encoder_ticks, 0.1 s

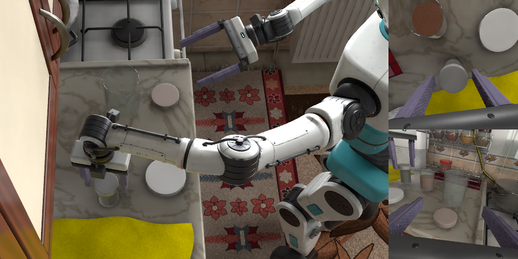R joints 63 5 -80 98 -163 36 -132, 476 265 1040, 46 85 -26, 88 -47 0, 128. L joints -38 112 22 55 114 -86 -84, 402 670 1019, 0 0 -100, -85 -53 0, 80. Torso joints 380. Camera -156 1067 2478, 30 -39 -87, -75 -66 4
2765,2108,1133,3159,196,2455,546,128,1621,3320,2296,2669,3349,1068,1098,80,380

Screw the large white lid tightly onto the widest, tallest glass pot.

2765,2109,1133,3159,196,2455,546,128,1637,3331,2299,2657,3348,1043,1094,80,380
